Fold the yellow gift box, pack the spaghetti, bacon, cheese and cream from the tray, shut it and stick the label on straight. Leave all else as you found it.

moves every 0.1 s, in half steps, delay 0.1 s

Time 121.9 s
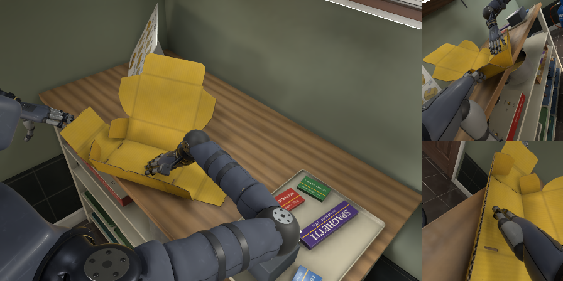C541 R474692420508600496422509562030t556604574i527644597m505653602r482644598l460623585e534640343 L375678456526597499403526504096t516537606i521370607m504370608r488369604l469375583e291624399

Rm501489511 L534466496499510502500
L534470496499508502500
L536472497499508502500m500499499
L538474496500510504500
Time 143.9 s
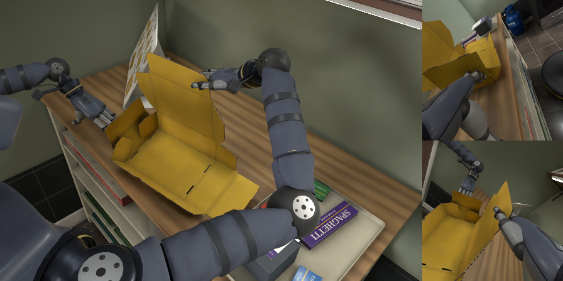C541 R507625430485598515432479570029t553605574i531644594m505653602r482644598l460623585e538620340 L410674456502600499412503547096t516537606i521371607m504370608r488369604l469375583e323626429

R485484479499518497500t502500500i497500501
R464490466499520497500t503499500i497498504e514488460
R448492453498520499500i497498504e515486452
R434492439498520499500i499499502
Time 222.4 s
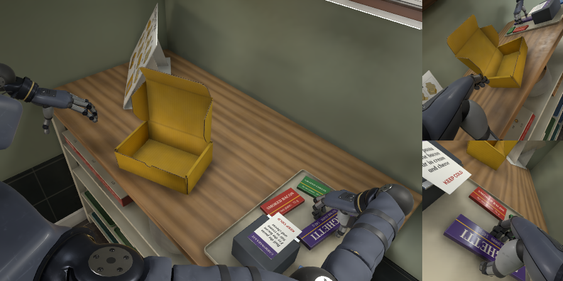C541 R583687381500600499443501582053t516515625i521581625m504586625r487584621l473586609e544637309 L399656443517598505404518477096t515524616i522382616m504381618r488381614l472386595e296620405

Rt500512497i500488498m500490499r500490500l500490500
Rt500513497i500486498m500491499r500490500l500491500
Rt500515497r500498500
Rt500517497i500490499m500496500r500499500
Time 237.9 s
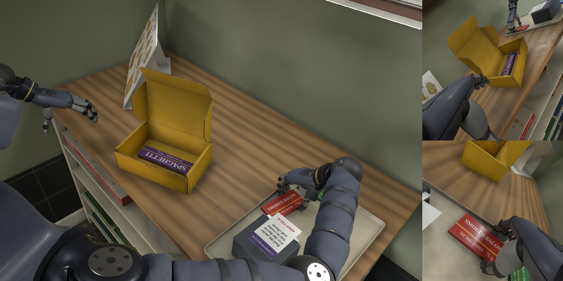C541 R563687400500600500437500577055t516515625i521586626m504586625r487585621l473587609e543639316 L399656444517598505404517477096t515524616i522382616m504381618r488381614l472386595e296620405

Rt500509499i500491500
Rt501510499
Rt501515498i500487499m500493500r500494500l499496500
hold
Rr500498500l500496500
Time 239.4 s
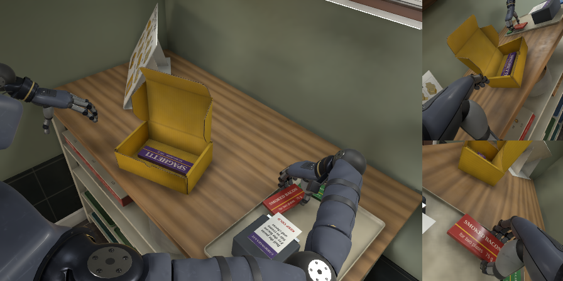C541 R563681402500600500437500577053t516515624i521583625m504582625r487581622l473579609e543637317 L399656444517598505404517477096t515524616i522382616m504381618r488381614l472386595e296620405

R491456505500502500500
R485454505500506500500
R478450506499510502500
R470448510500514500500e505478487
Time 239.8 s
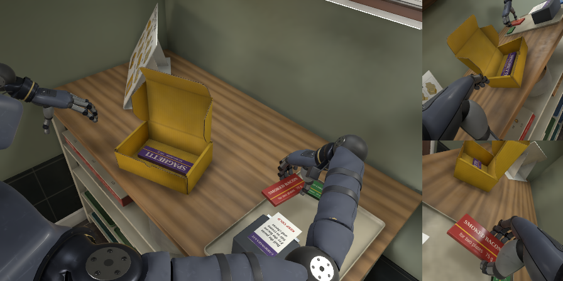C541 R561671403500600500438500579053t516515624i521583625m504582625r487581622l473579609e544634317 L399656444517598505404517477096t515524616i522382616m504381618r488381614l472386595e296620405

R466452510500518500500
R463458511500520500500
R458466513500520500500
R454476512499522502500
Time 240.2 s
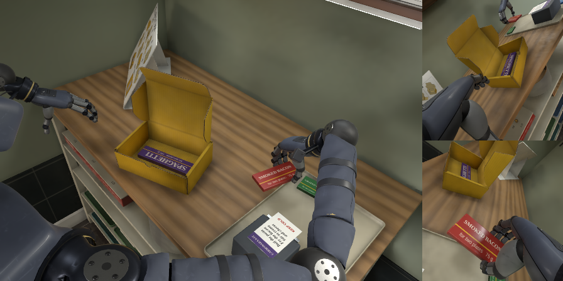C541 R554661405500600499449500586053t516515624i521583625m504582625r487581622l473579609e545630314 L399656444517598505404518477096t515524616i522382616m504381618r488381614l472386595e296621405

R445486508499524502500
R434492504500524500500
R421496498502526501500
R409498496502528501500
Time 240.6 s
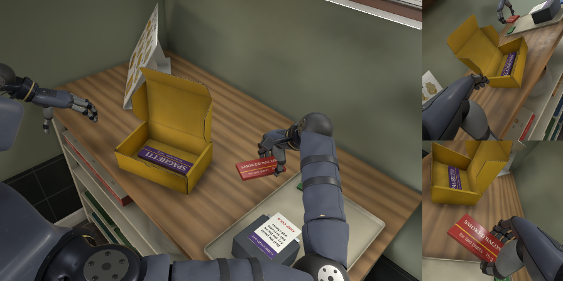C541 R542657407500600499465501594053t515515624i521583625m504582625r487581622l473579609e545629310 L399656444517598504404517477096t515524616i522382616m504381618r488381614l472386595e296621405

R402496493500530500500
R398496491499532502500
R398498498499532502500e500490522
R397498504499532502500 Le500494500
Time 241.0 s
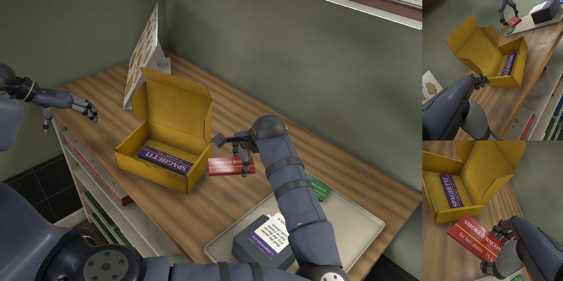C541 R521657406500600500486500599053t515515624i521583625m504582625r487581622l473579609e545628308 L399656443517598504404517477096t515524616i522382616m504381618r488381614l472386595e296621405

R405496511500530500500e495494561
R415496519500526500500 Le500494500
R420498528499524502500e481504589
R422496538499522502500e476500596
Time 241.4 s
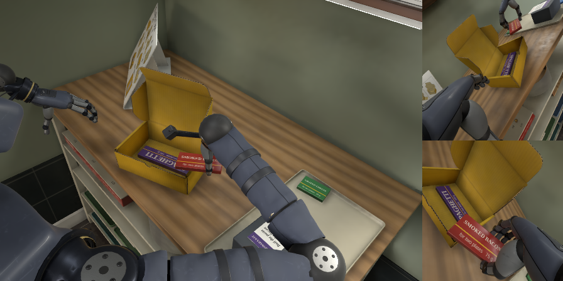C541 R500657408500600499508500600053t515515624i521583625m504582625r487581622l473579609e544626320 L399656443517598504404517477096t515524616i522382616m504381618r488381614l472386595e296621405

R422504538499522502500 Le500504500
R422500538500520500500
R428500535501516498500
R438504531500514500500
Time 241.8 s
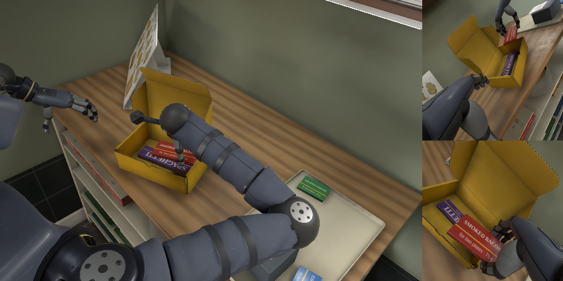C541 R483656417499600500525501597053t515515624i521583625m504582625r487581622l473579609e538625341 L399656444517598505404517477096t515524616i522382616m504381618r488381614l472386595e296620405

R448508533500512500500
R457514537500510500500
R466520540500508500500
R474526543500506500500
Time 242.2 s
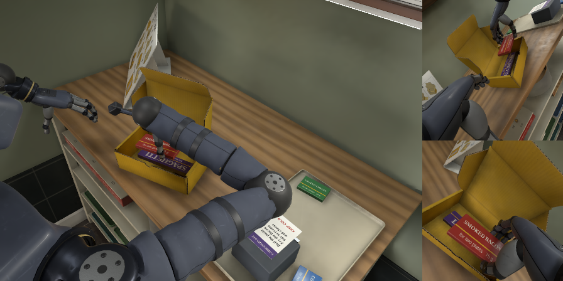C541 R471658424500600499534501594053t515515624i521583625m504582625r487581622l473579609e529626356 L399656444517598505404517477096t515524616i522382616m504381618r488381614l472386595e296620405

R483530543502504501500
R491532539
R497534533500502500500
R503536529
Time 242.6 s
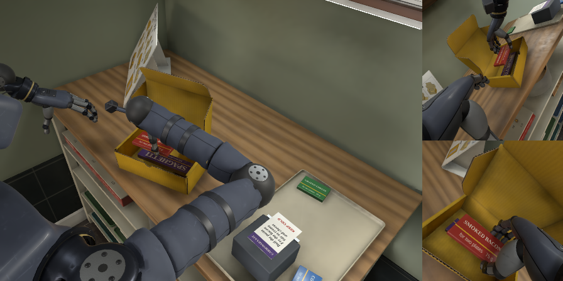C541 R467665433500600499537501593053t516515624i521583625m504582625r487581622l473579609e523629362 L399656444517598505404517477096t515524616i522382616m504381618r488381614l472386595e296620405

R507540526
R508542523
R505536519
R504528512
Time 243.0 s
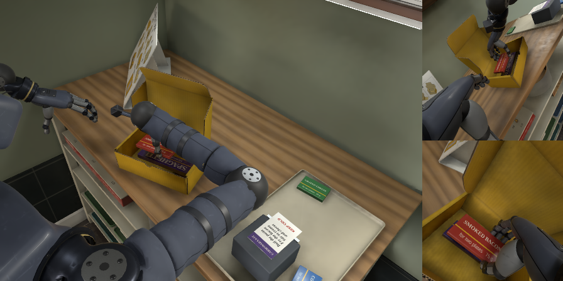C541 R468673440500600499538501593053t516515624i521583625m504582625r487581622l473579609e520634364 L399656444517598505404518477096t515524616i522382616m504381618r488381614l472386595e296620405

R502516505
hold
R502498501502500501500
R500498500
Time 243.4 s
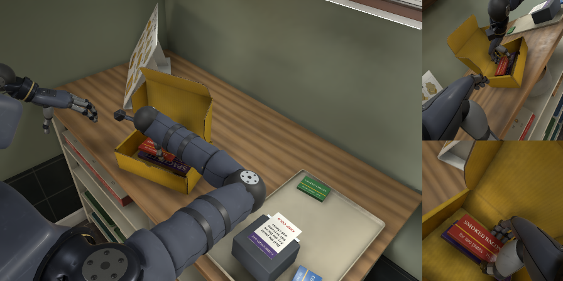C541 R469677441500600499537501593053t516515624i521583625m504582625r487581622l473579609e520636364 L399656444517598505404518477096t515524616i522382616m504381618r488381614l472386595e296620405

R500500500
R498504499
R498508499e502496501
R501510498
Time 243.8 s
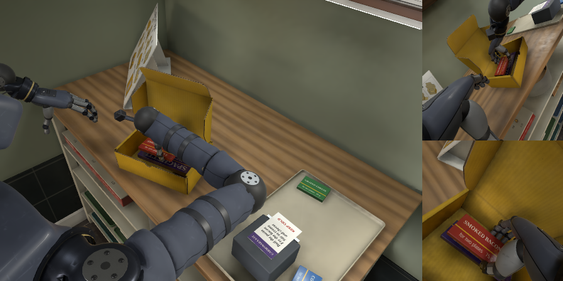C541 R469678441500600500537501593053t516515624i521583625m504582625r487581622l473579609e520636364 L399656444517598505404517477096t515524616i522382616m504381618r488381614l472386595e296620405

R503510499
R501510498t502517497i499489499r501498499
R500510500
R500510500
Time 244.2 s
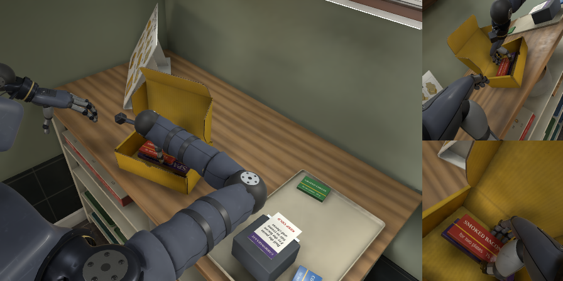C541 R469680441499600500537501593053t516515624i521583625m504582625r487581621l473579609e520636364 L399656444517598505404518477096t515524616i522382616m504381618r488381614l472386595e296621405

R500512500
R500512500
R500510500t500517498
R498506499
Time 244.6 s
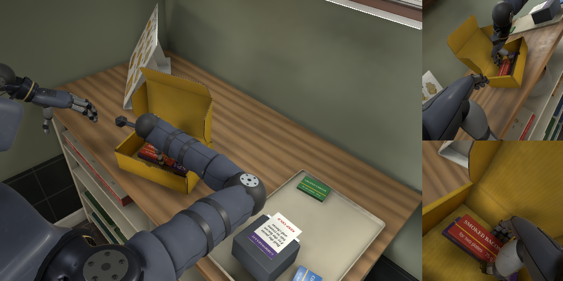C541 R469683441500600500537500593053t517515624i520583625m504582625r488580621l473579609e520638364 L399656444517598505404518477096t515524616i522382616m504381618r488381614l472386595e296621405

hold
hold
Rt499516498m501496500
R501500498t500508499i500495500m500498500r500499500
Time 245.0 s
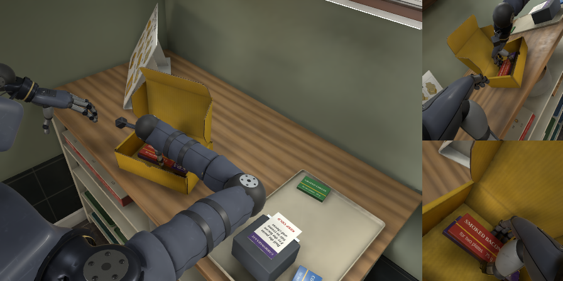C541 R468684441499600500537501593053t516515624i520583625m504582625r488580621l473579609e520638364 L399656444517598505404518477096t515524616i522382616m504381618r488381614l472386595e296621405

Rt501500500i500501500m499500500r500501500
R500502500t500498500i500502500m500502500r500502500l500502500
Rt500498500i500503500m500503500r500503500l500504500
Rt500497500i500504500m500504500r500504500l500505500
Rt500493500i500505500m500505500r500506500l500510500
Rt499494500i500501500m500503500l500506500
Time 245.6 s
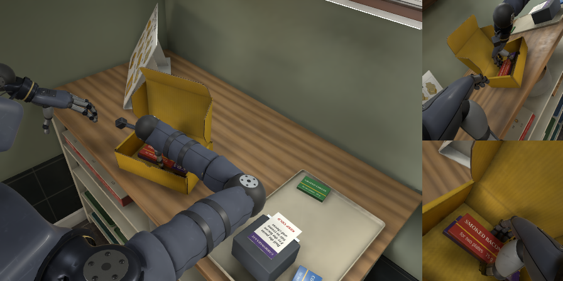C541 R468684441499600500537500593061t516511625i521588625m504586625r488584621l473583609e520638364 L399656444517598505404518477096t515524616i522382616m504381618r488381614l472386595e296621405

Rr500503501
Rl500501500
Rl500500501
Rl500501500
hold
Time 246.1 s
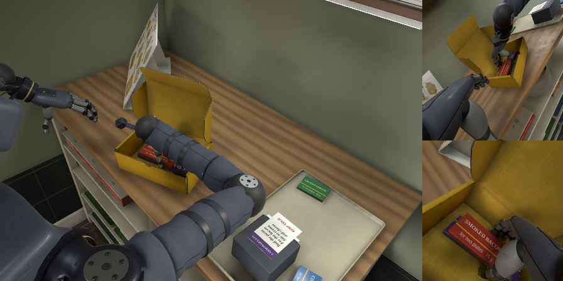C541 R468684441499600500537500593068t516505625i520588625m504588625r488588622l473589609e520638364 L399656444517598505404518477096t515524616i522382616m504381618r488381614l472386595e296621405

R501494498
R499484497500502500500
R500472496
R497464492500502500500
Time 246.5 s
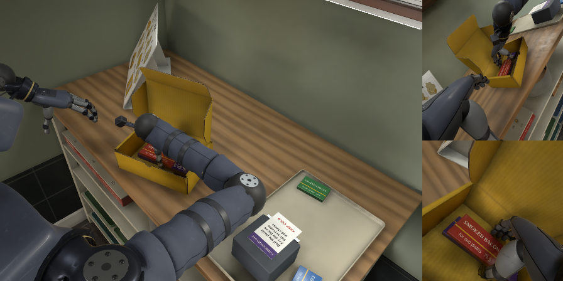C541 R468682441499600500538500592068t516505625i520588625m504588625r488588622l473590609e520638364 L399656444517598505404517477096t515524616i522382616m504381618r488381614l472386595e296621405

R497460490
R496458488
R499458482
R498458473
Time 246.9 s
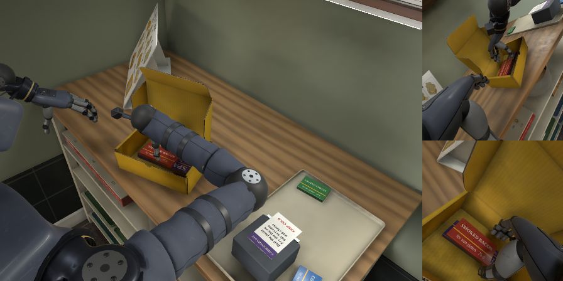C541 R468673439500600500539500592068t516505625i520588625m504588625r488588622l473590609e521634364 L399656444517598505404518477096t515524616i522382616m504381618r488381614l472386595e296621405

R500454463e513470490
R504450452
R508454447
R512464449
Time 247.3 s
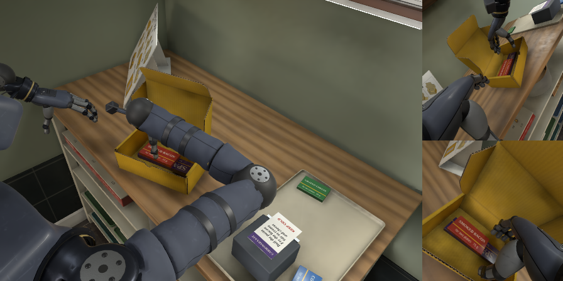C541 R468663430500600500539500592068t516505625i520588625m504588625r488588622l473590609e524629361 L399656444517598504404517477096t515524616i522382616m504381618r488381614l472386595e296621405

R522474457
R535486462
R547492463498502499500
R557494460
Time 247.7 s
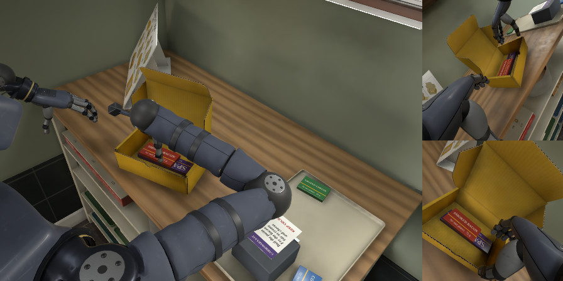C541 R474658420500600500539500592068t516505625i520588625m504588625r488588622l473590609e530626354 L399656444517598504404518477096t515524616i522382616m504381618r488381614l472386595e296621405

R565494457
R570494455e541496419
R574496456500502500500e536494415
R573500458
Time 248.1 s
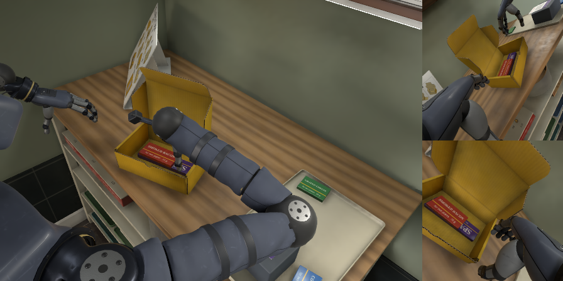C541 R488657411500600500540500592068t516505625i520588625m504588625r488588622l473590609e538626339 L399656444517598504404518477096t515524616i522382616m504381618r488381614l472386595e296620405

R574502465500502500500
R579500476500504500500t499499500i501501500m500501500r500501500l500501500
R585502487498508499500
R593506494498510499500i500501500l500501499
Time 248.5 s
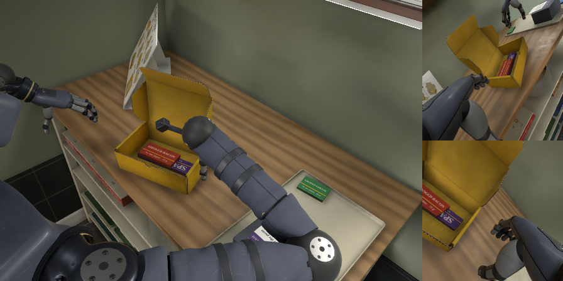C541 R505657404500600500542500591068t515505625i521588625m504588625r488589622l473590609e544626321 L399656443517598505404518477096t515524616i522382616m504381618r488381614l472386595e296619405

R598508503500510500500r500501500
R598510507500512500500t500499500i500501500m500501500r500501500l499503499
R598510509500512500500l499504499
R594508512500512500500t500499500i500501500r500501500
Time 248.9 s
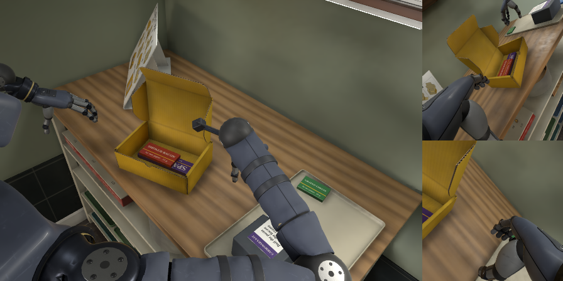C541 R527659405500600499550501587070t515504625i521589625m504589625r488590622l473589609e545627311 L399656443517598505404518477096t515524616i522382616m504381618r488381614l472386595e296619405

R590510512501512498500t500499500i500501500m500501500r500501500
R590514512501510498500t500499500i500501500r500502500l500501500
R592518513501510498500t500498500i500501500m500502500l500501500
R595522517503510499500i500501500e500502504
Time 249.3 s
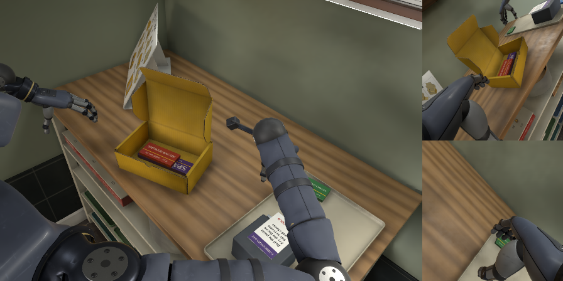C541 R547661408500600499556501583072t515503625i521590625m504590625r488591622l472592608e545628309 L399656444517598505404518477096t515524616i522382616m504381618r488381614l472386595e296619405

R590528517502510501500i500502500r500501500l500502499e500502511
R584530517500508500500
R571530516501508498500i500501500
R558530512501506498500
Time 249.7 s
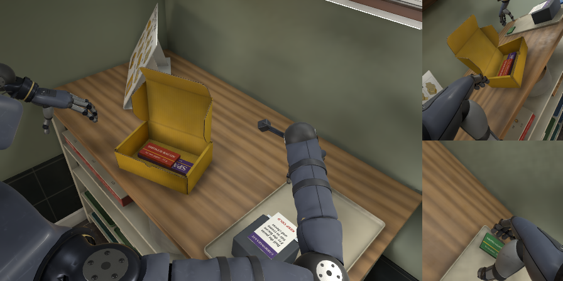C541 R566668411499600499562501579075t515502625i521592625m503592625r488592622l472594607e545629312 L399656444517598505404517477096t515524616i522382616m504381618r488381614l472386595e296620405

R544532509501504498500
R530534506
R522536505501502498500
R518536503501502498500
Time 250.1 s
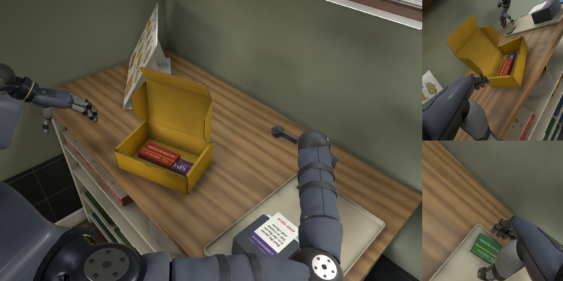C541 R575675413499600499564501577075t515502625i521592625m503592625r488592622l472594607e544632315 L399656444517598505404518477096t515524616i522382616m504381618r488381614l472386595e296620405

R514534502500502500500
R510528502500502500500
R504516501
hold
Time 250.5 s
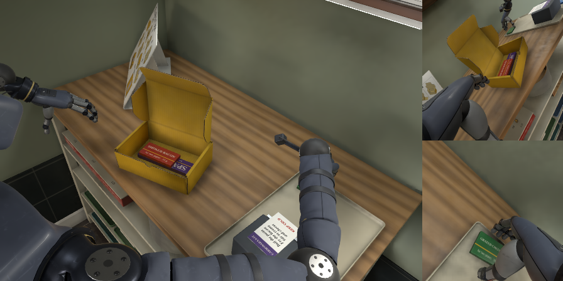C541 R578682414500600499565501576075t515502625i521592625m503592625r488592622l472594607e544634317 L399656444517598505404517477096t515524616i522382616m504381618r488381614l472386595e296620405

R501500498
hold
hold
R500504500
R500510500
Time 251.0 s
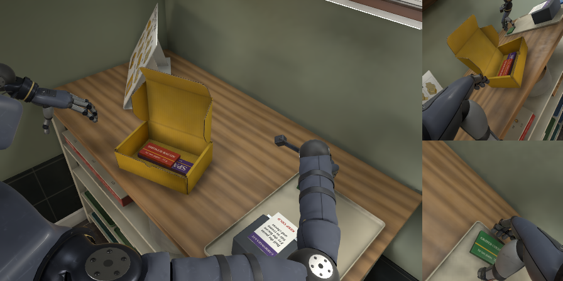C541 R578682413500600500565500576075t515502625i521592625m503592625r488592622l472594607e544634316 L399656444517598505404517477096t515524616i522382616m504381618r488381614l472386595e296620405

R500514500
R498514499
R498514499
R499512497
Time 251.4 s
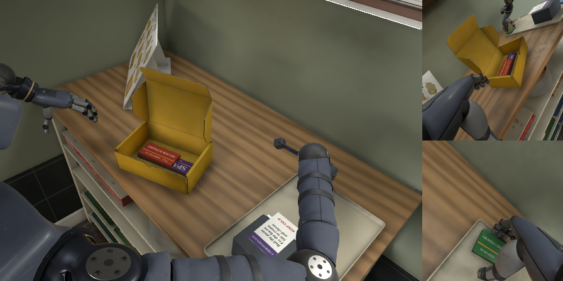C541 R578685414500600500565500576075t515502625i521592625m503592625r488592622l472594607e544635316 L399656444517598505404517477096t515524616i522382616m504381618r488381614l472386595e296620405

R497508497
R497508497m501501500
R497508497
R496506494i500499500m500499500l500497501
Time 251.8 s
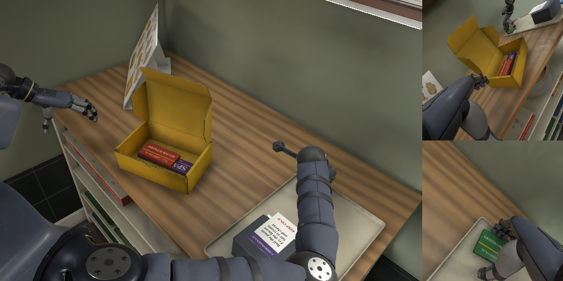C541 R577687413500600500565500576075t515502625i521592625m504591625r488592622l472594607e544636316 L399656443517598505404518477096t515524616i522382616m504381618r488381614l472386595e296620405

R496506494t500504500i500495500m500495500r500496500l500494502
R495502496l500495502
Rt500504500i500495500m500496500r500496500
Rt501500500i500499500m500499500r500497500
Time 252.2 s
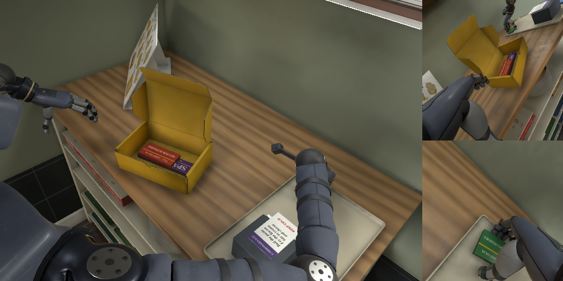C541 R576687412500600500565500576068t515505625i521588625m504587625r488589622l472589609e544636314 L399656444517598505404517477096t515524616i522382616m504381618r488381614l472386595e296620405

Rt500505500i500497500m500498500r500494500l500498500
Rt500510500i500495500m500497500r500494500l500495500
Rt500502500i500496500m500496500r500497500l500498500
Rt500503500i500495500m500495500r500495500l500496500
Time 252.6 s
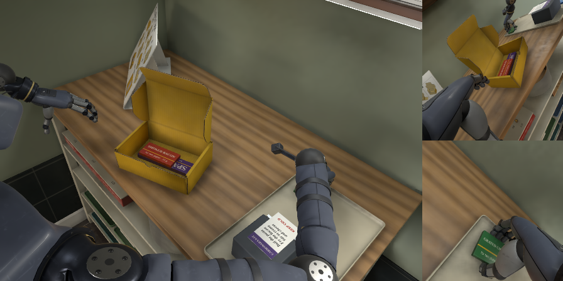C541 R576687412500600499565500576058t515511625i521583625m504585625r488583622l473585610e544636314 L399656444517598505404517477096t515524616i522382616m504381618r488381614l472386595e296620405

Rt500498500i500499500m500495500l500496500
Ri500501500m500495500r500495500
Rm500495500r500501500l500497500
Rt500503500i500498500m500501500r500500499l500497500
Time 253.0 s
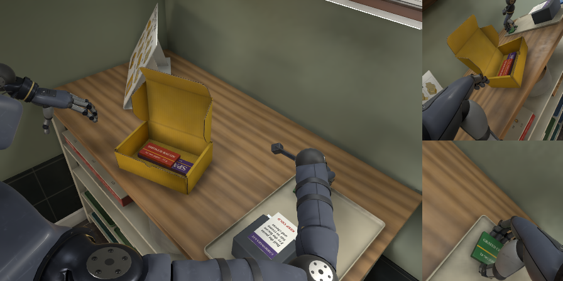C541 R576687412500600499565500576057t515509625i521583625m504580625r488579622l473581610e544636314 L399656444517598505404517477096t515524616i522382616m504381618r488381614l472386595e296620405

Rt500510500i500494500m500501500r500499499
Rt500516498i500492499m500499499
Ri500493499m500496499
Rt500515498i500491499m500494499r500498500l500498500
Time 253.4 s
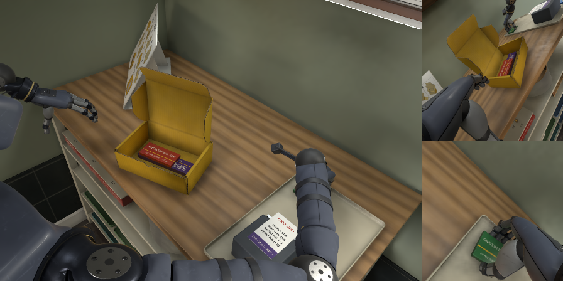C541 R576687412500600499565500576054t515512625i521581625m504581625r488580621l473578609e544636314 L399656444517598505404517477096t515524616i522382616m504381618r488381614l472386595e296620405

R498494499m500493499
R498484499
R496472499m500494499
R493464497
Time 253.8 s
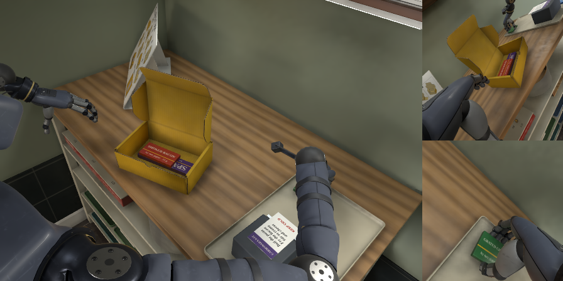C541 R576685412500600499565500576053t516512624i521580625m504580625r488580621l473576609e544636314 L399656444517598505404517477096t515524616i522382616m504381618r488381614l472386595e296620405

R489460496e504480491
R488460493
R485460494
R478464495
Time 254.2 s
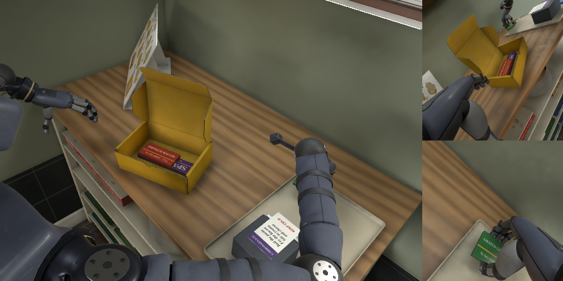C541 R574677411500600500565500576053t516512624i521580625m504580625r488580621l473576609e545632313 L399656444517598505404518477096t515524616i522382616m504381618r488381614l472386595e296621405

R468466494500496500500
R456464491500494500500
R445464491499494502500
R437466490499494502500
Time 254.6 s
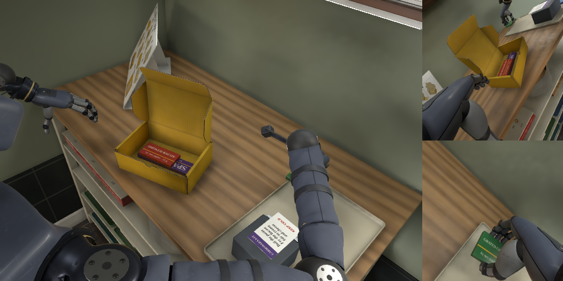C541 R566669409500600500563500578053t516512624i521580625m504580625r488580621l473576609e545630310 L399656444517598505404517477096t515524616i522382616m504381618r488381614l472386595e296621405

R431468489500492500500
R426470490500492500500
R424474491499492502500
R421478492499490502500
